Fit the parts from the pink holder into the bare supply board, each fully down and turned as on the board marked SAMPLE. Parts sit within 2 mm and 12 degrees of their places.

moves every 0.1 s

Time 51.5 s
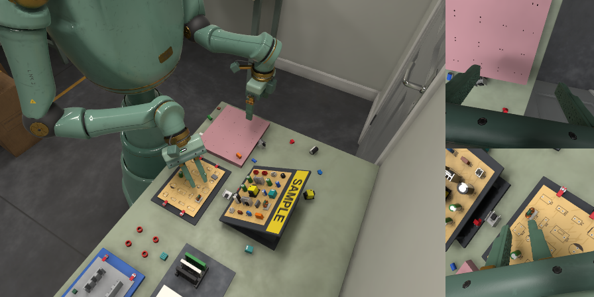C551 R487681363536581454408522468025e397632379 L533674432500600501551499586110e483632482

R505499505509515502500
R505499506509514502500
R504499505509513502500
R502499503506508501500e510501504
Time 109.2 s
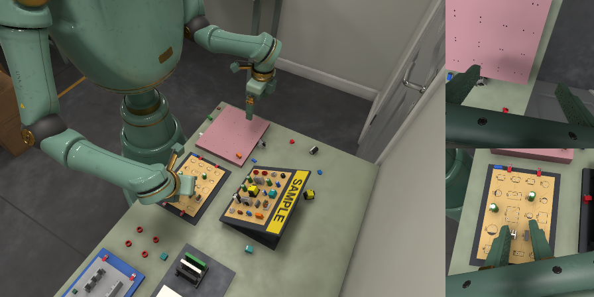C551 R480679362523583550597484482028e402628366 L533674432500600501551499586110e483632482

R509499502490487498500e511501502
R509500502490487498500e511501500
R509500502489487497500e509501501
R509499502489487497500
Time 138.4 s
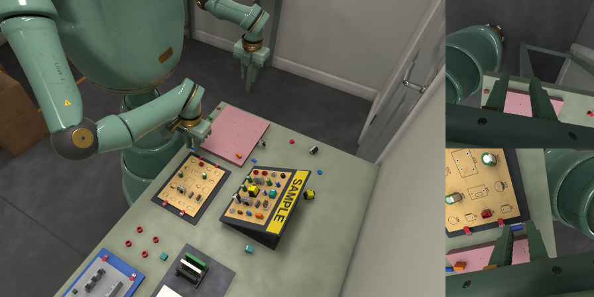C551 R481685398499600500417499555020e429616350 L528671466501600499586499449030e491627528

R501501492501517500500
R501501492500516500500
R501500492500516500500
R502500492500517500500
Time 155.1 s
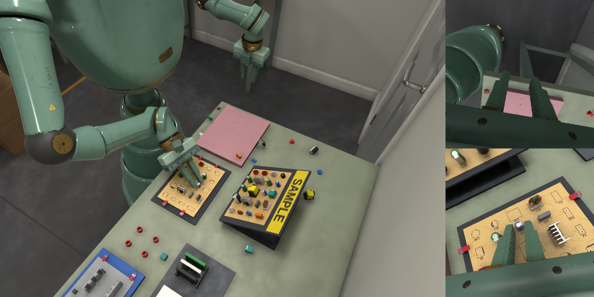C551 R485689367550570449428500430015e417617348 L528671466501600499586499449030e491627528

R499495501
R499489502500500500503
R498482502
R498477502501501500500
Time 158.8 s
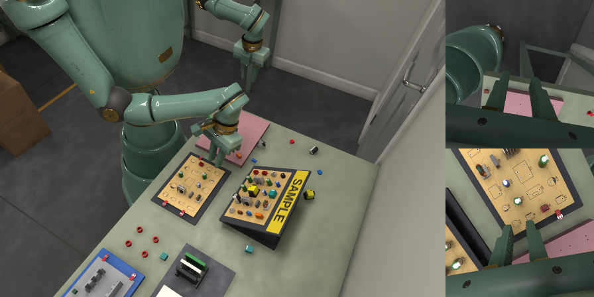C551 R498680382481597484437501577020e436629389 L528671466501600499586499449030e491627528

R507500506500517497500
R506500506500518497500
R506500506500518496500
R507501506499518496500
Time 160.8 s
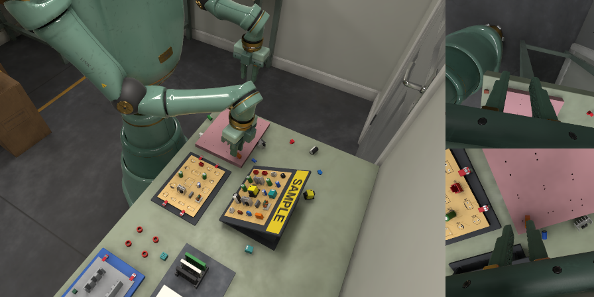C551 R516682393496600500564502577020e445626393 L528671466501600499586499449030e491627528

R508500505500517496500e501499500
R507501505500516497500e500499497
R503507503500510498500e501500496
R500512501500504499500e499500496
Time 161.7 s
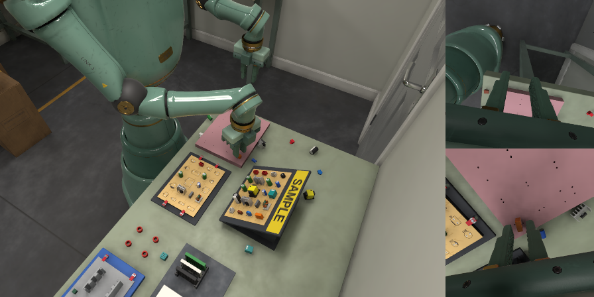C551 R518685394500600500577500563020e445626392 L528671466501600499586499449030e491627528

R500504500500499500497
R500505499500500500497
R499505499
R499505500500500500497
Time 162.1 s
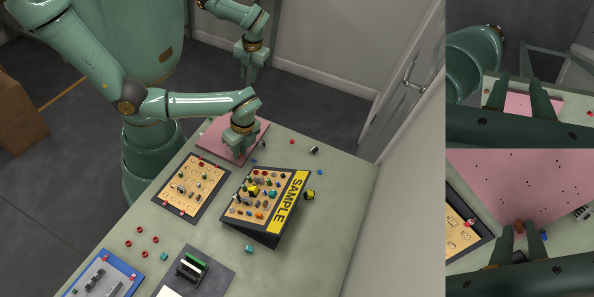C551 R518688394500600500577500564020e445625391 L528671466501600499586499449030e491627528

R499505500
hold
hold
R500500500
hold
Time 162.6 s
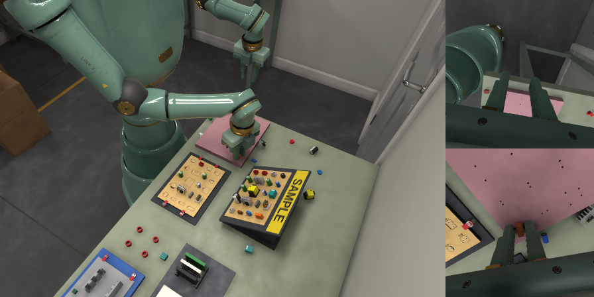C551 R518689394500600500577500564017e445625391 L528671466501600499586499449030e491627528

hold
hold
R500499500500500500497
hold
R500500500500500499497
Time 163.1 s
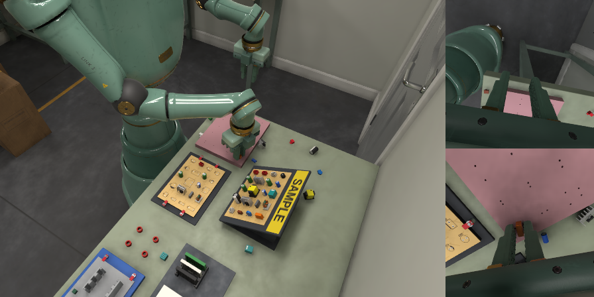C551 R518689394500600500577500564011e446625391 L528671466501600499586499449030e491627528

hold
R499500500500500500497
hold
R499499500500500500497
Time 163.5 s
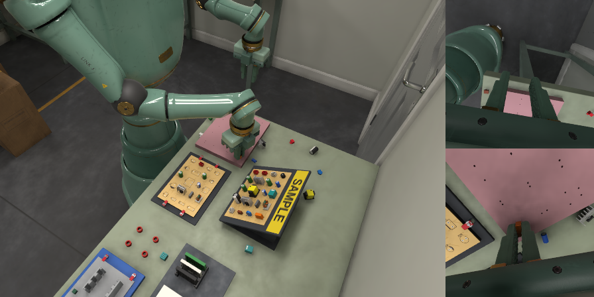C551 R518689394500600500577500564007e445626391 L528671466501600499586499449030e491627528

hold
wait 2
R499495500
R499490499
R496480496
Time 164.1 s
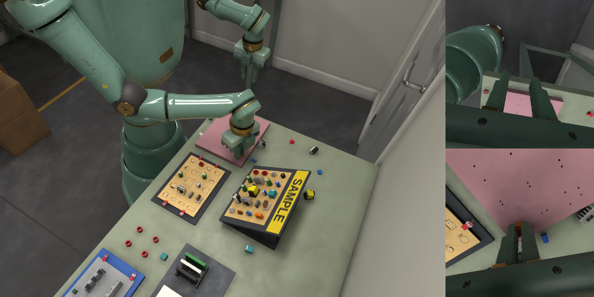C551 R518689394500600500577499563007e445626391 L528671466500600500586500449030e491627528

R492470491500499500500
R485472481499496500500
R478490476500494501500
R479500472500494501500
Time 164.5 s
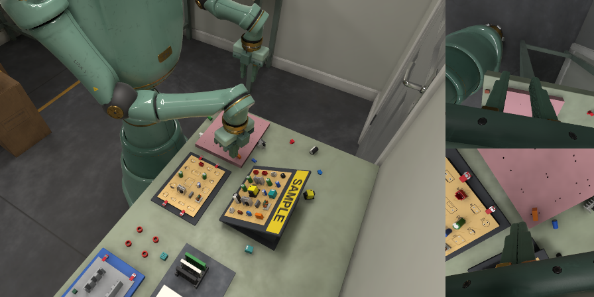C551 R512681387501600500574499567000e439628390 L527671466501600499586499449030e491627528

R480501471500494501500
R478500471500493501500e480504480
R476499471499493500500
R477499471499494500500
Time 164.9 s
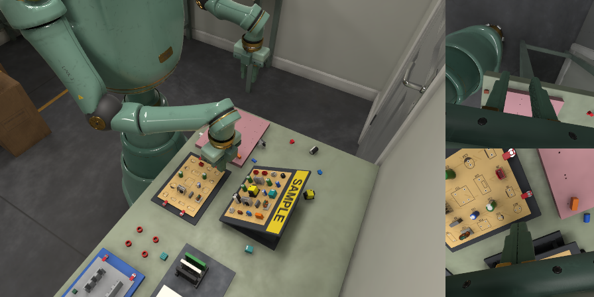C551 R503681375501600500567500574000e429630382 L528671466501600499586499449030e491627528

R478500472500494501500
R479500473500494501500
R479500473500494500500
R478500473500494500500
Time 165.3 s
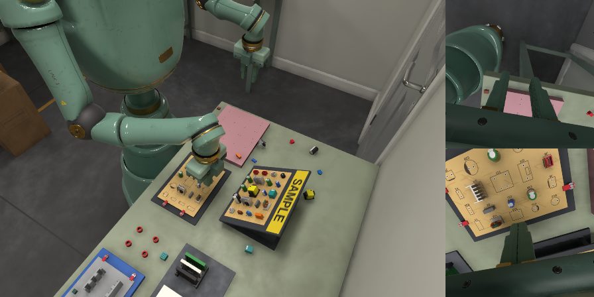C551 R493681363501600500560500580000e421631375 L528671466501600499586499449030e491627528

R478500472500494500500
R479500472500494500500
R481502474500494500500
R488514484500496500500
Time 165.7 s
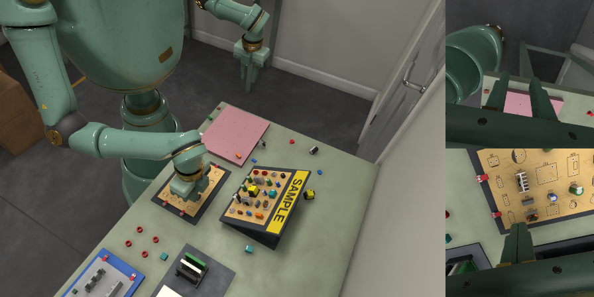C551 R484681351501600500553500585000e412629367 L528671466501600499586499449030e491627528

R496524495
R500518500
hold
R500500501
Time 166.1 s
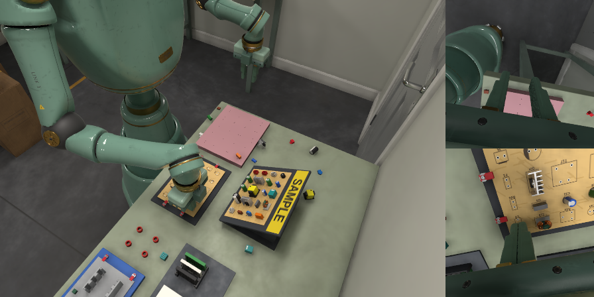C551 R483688349501600500551500586000e412629367 L528671466501600499586499449030e491627528

hold
hold
hold
R500485500500500500508
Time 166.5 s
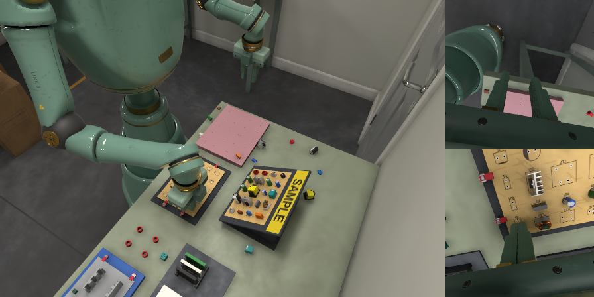C551 R483688350501600500551500586000e412629367 L528671466501600499586499449030e491627528

R502473503500501500509
R511480514500503500500
R521492527500506500510
R525498533500507501500
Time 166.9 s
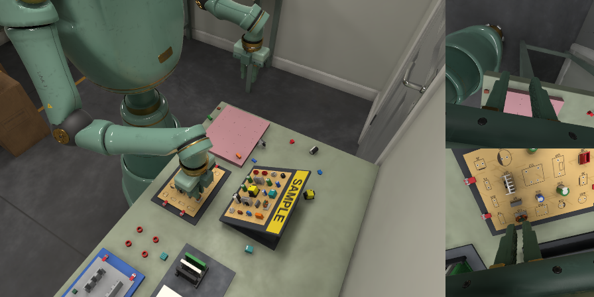C551 R489681357501600500557500582010e416630370 L528671466501600500586499449030e491627528

R525500533500508501500
R525501533500508500500
R525500532500507500504
R524500532500507500500
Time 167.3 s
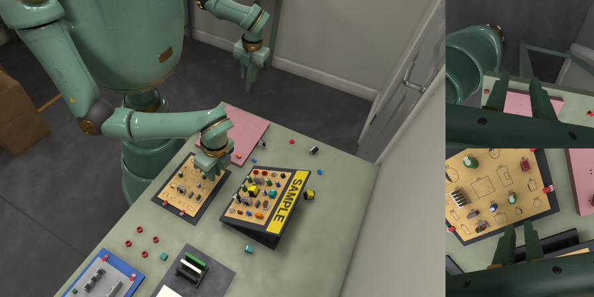C551 R500681371500600500566500575014e427631379 L528671466501600500586499449030e491627528

R524500533500507500500
R524500534500508499500
R525500534500508499504e523495516
R525501533500507500500
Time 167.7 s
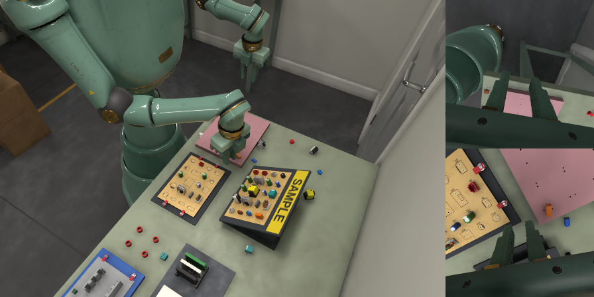C551 R511681386500600500574500567018e437629388 L528671466501600500586499449030e491627528

R523502530500506500500
R517508522500504499500
R511513512
R505510505
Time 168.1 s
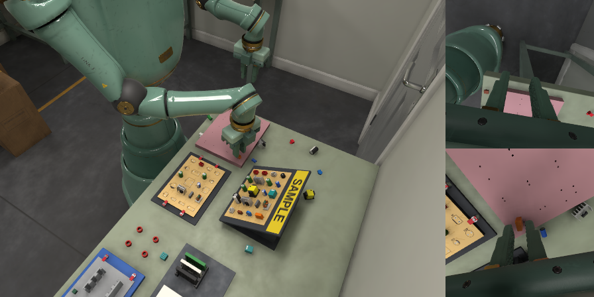C551 R518685394500600500577500563018e445626392 L528671466501600499586499449030e491627528

hold
hold
hold
R499502500
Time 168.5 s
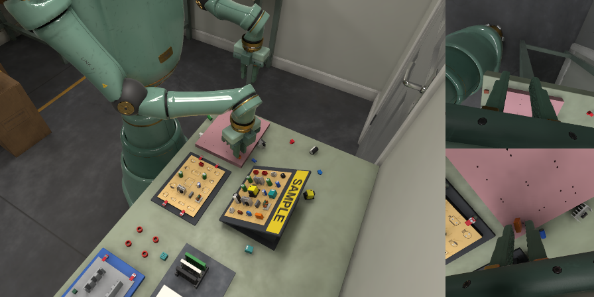C551 R518686394500600500577500563018e445626392 L528671466501600499586499449030e491627528

R499504500501500500504
R499505499
R499505499500500500497
R499505500500500500500
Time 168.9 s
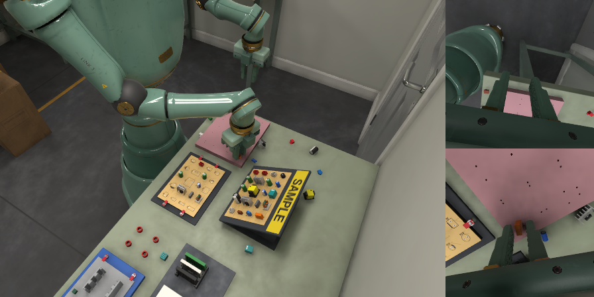C551 R518688394500600500577500563019e445626391 L528671466501600499586499449030e491627528

R499506501
hold
R500501500
hold
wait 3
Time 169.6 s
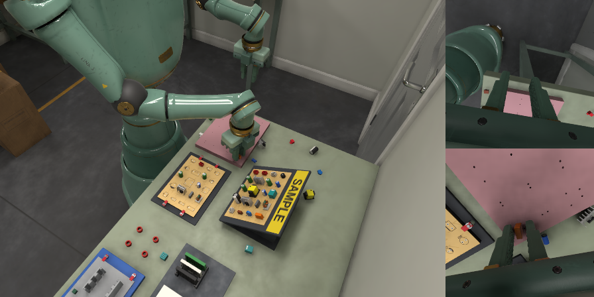C551 R518690394500600501577499563019e445626391 L528671466501600499586499449030e491627528

R500499500500500500492
hold
hold
R500500500500500500496
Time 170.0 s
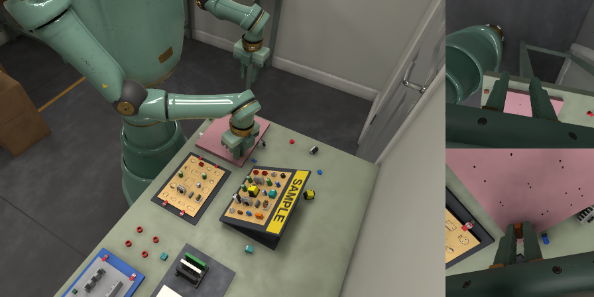C551 R518690394500600501577500563008e445626391 L528671466501600499586499449030e491627528

hold
R500500500500500500497
hold
hold
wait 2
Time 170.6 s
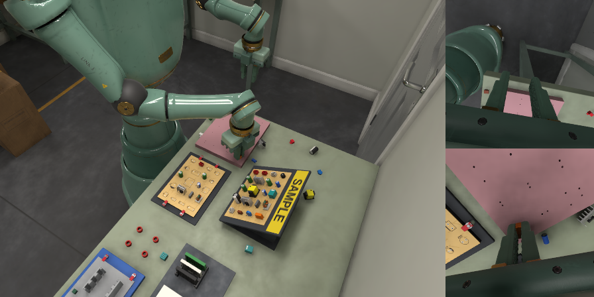C551 R518690394500600501578499563007e445626391 L528671466501600499586499449030e491627528

R500500500500504500500
R500500500500509500500
R499500500500511500500
R499500500500512500500
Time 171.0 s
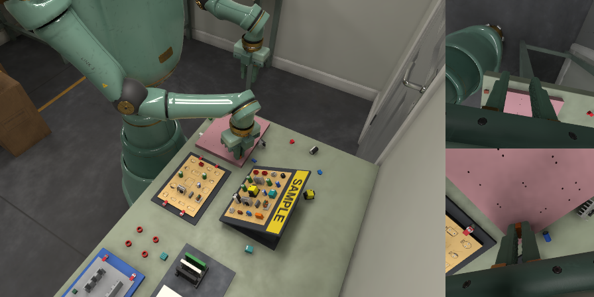C551 R518690394500600501584499554008e445626392 L528671466501600499586499449030e491627528

R499499500500513500500
R500499500500514500500
R500499500500514500500
R500499500500514500500e500499497
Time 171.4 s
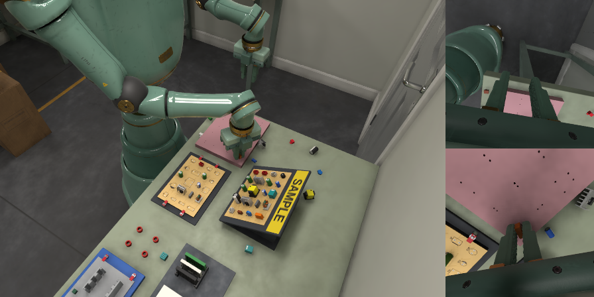C551 R518690394501600501592499539010e445626394 L528671466501600499586499449030e491627528

R500500500500514500500e501499493
R500500499500514500500e501500497
R499500500500514500500
R499499500500513500500
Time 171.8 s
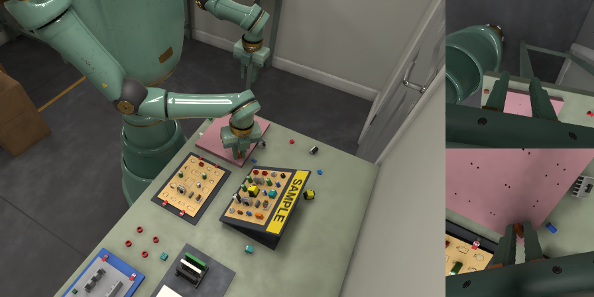C551 R518690394501600501598499522013e445626393 L528671466501600499586499449030e491627528

hold
R499499500500504500500
hold
hold
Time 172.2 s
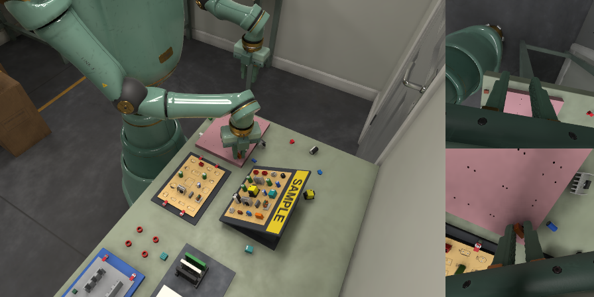C551 R518690394501600501598499518013e445626393 L528671466501600499586499449030e491627528

R499500500500496501500
R499500500500490501500
R499500500500487500500
R499500499500486500500
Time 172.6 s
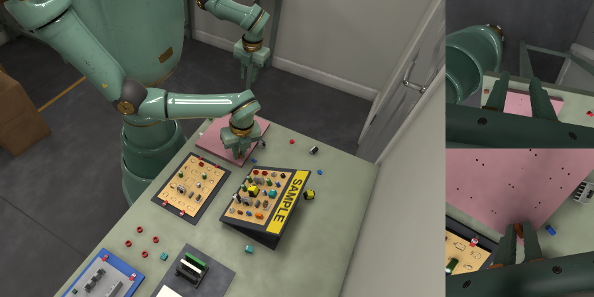C551 R518690394501600501594499534012e445626392 L528671466501600499586499449030e491627528

R499500500500485500500
R499500500500485501500
R499500500500486501495
R499500499500488500500
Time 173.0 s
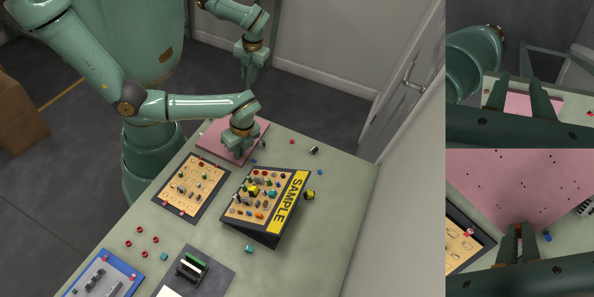C551 R518690394500600501583499555008e445626390 L528671466501600499586499449030e491627528

R499500499500492500500
R499500499500495500500
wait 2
R499499500
hold
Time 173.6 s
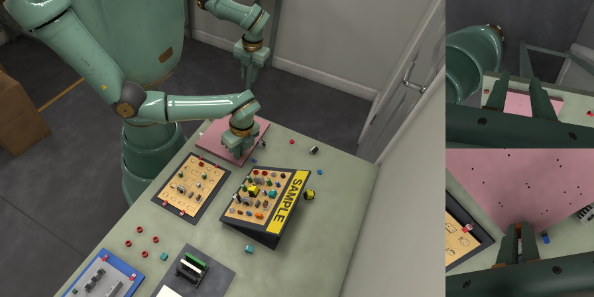C551 R518690394501600501579499561007e445626389 L528671466501600499586499449030e491627528

R500497500
hold
R500496500
R500495499
R499493499
R499492499
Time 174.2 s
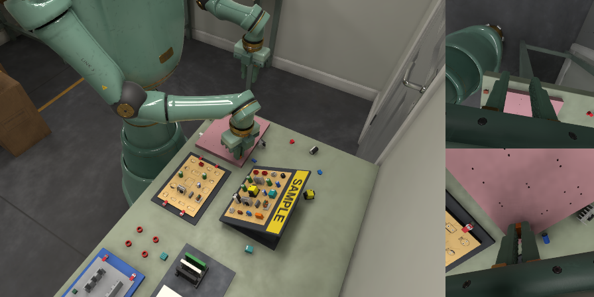C551 R518690394500600501579499561007e445626389 L528671466500600500586499449030e491627528

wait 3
R500491499
R499490499
R499489500
hold
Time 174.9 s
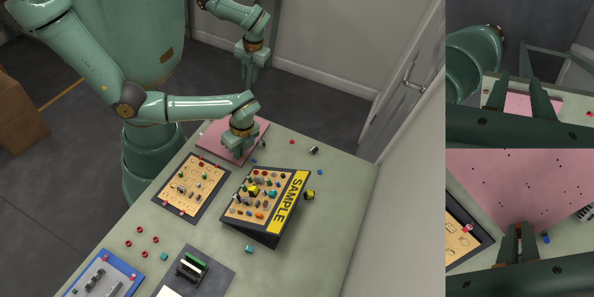C551 R518690394500600501579499561007e444626389 L528671466500600500586499449030e491627528

hold
hold
hold
hold
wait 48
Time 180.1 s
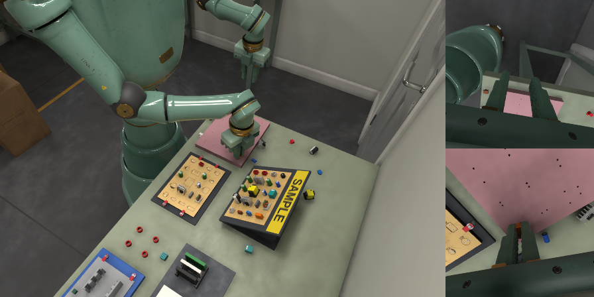C551 R518689394500600501579499561007e444626389 L528671466500600500586499449030e491627528

hold
hold
hold
hold
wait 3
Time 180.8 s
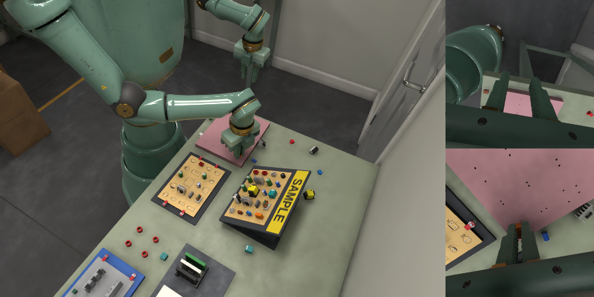C551 R518687394501600501579499561007e445626389 L528671466501600499586499449030e491627528

hold
hold
hold
hold
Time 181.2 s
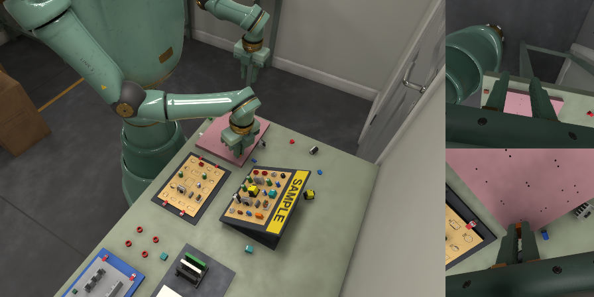C551 R518687394500600501579499561007e445626390 L528671466500600499586499449030e491627528

R500499500
hold
hold
hold
hold
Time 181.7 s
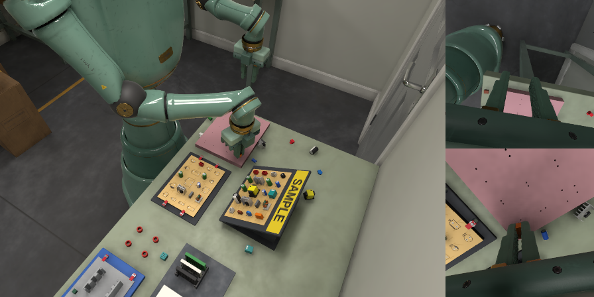C551 R518687394500600501579499561007e445626390 L528671466501600499586499449030e491627528

hold
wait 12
R500489500e500500498
R498480498
R490485488500497500500
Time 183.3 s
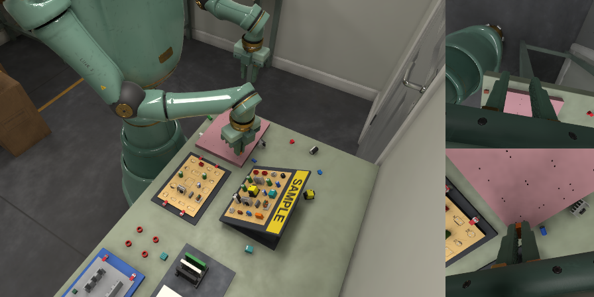C551 R518683394501600501579499561007e444626389 L528671466501600499586499449030e491627528

R481495476500494500500
R478500469499493500500
R478501469499493500500
R478502471500493500500
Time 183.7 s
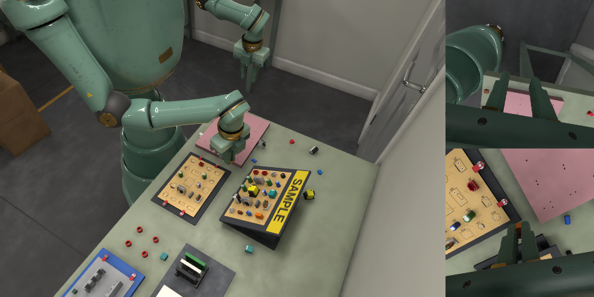C551 R509681382501600500573499568007e435629383 L528671466501600499586499449030e491627528

R477502472500493501500
R477501472500493501500e479501479
R477500471499493500500
R476500471499493500500
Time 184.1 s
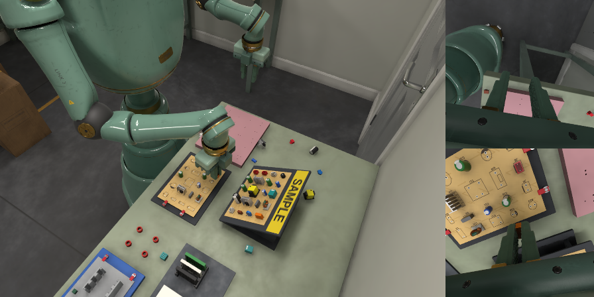C551 R499682370501600500565500576007e425630374 L528671466501600499586499449030e491627528

R475499471500493500500
R476499471500493500500
R477499470500493500500
R477500470500493500500
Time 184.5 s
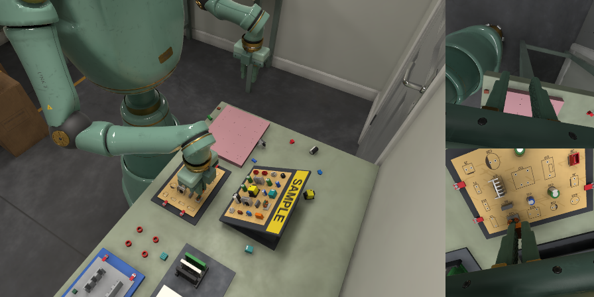C551 R488682357501600500557499582007e415628366 L528671466501600499586499449030e491627528

R479502473499494500500
R487513484
R496522494500499500500
R500516499
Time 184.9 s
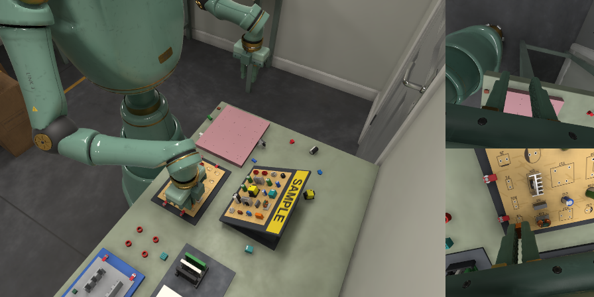C551 R482687349501600499552500586007e410627363 L528671466501600499586499449030e491627528

hold
hold
hold
R499501501
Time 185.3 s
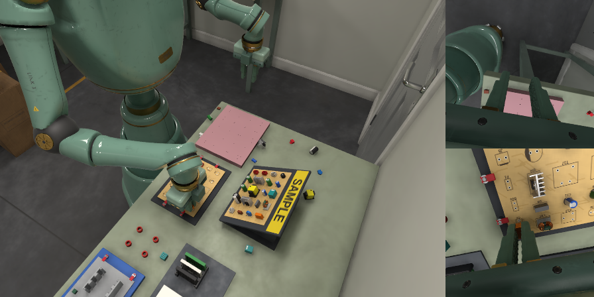C551 R482688349502600499552500586007e410627363 L528671466501600499586499449030e491627528

R499502501
R499502501
hold
hold
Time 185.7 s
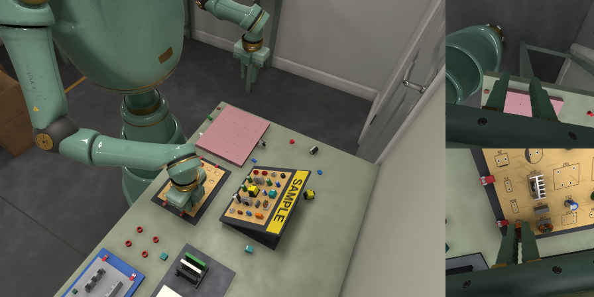C551 R482689350502600499552500586007e410627363 L528671466501600499586499449030e491627528

hold
R500500500
hold
hold
hold
hold
R501499500
hold
hold
hold
R500499500
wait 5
R499500501
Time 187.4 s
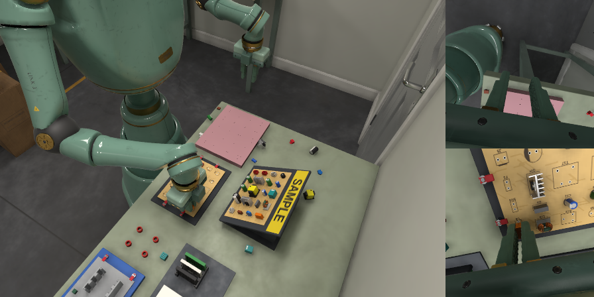C551 R482689350502600499552500586007e410627363 L528671466501600499586499449030e491627528

hold
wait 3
R499500500
R499501500
R500502500
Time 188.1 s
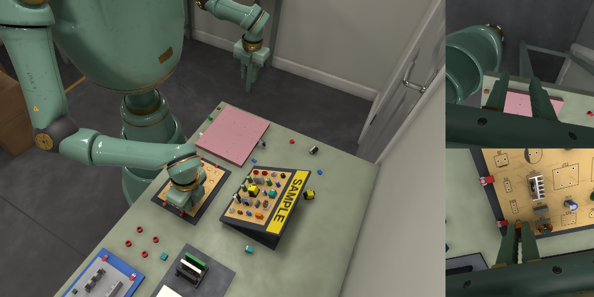C551 R482689350502600499552500586007e410627363 L528671466501600499586499449030e491627528

hold
R500502500
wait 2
R500499500
R500498500
hold
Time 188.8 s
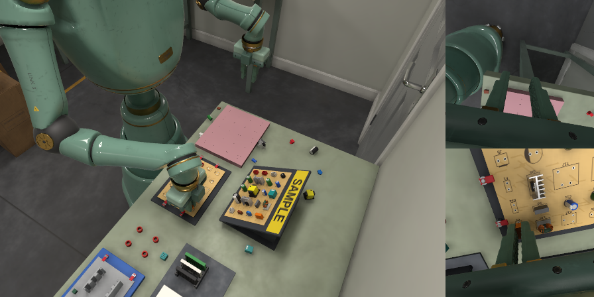C551 R482689350501600499552500586007e410627363 L528671466501600500586499449030e491627528

R500499500
hold
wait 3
R500499499
hold
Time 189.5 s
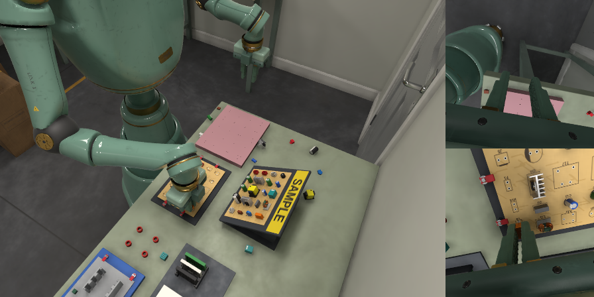C551 R482689349502600499552500586007e410627363 L528671466501600499586499449030e491627528

R500500500
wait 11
R500499501
hold
hold
hold
R499500500
hold
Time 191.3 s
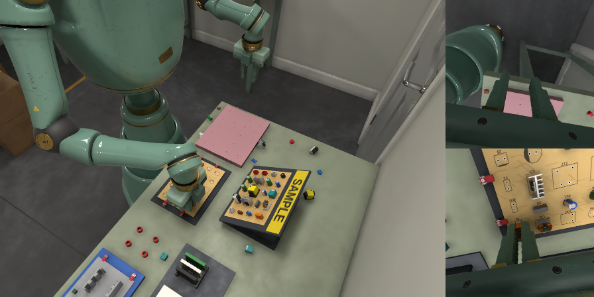C551 R482689350502600499552500586007e410627363 L528671466501600499586499449030e491627528

hold
hold
R500501499
hold
hold
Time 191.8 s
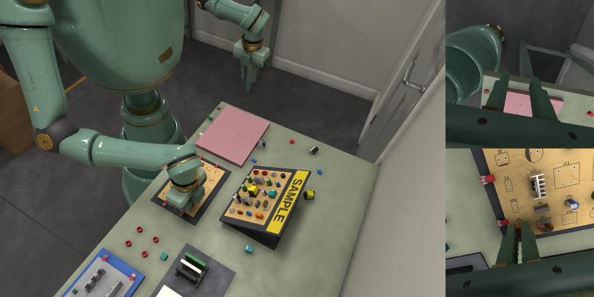C551 R482689349502600499552500586007e410627363 L528671466501600499586499449030e491627528

R500499501
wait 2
R499500500
R499501500
R500501500
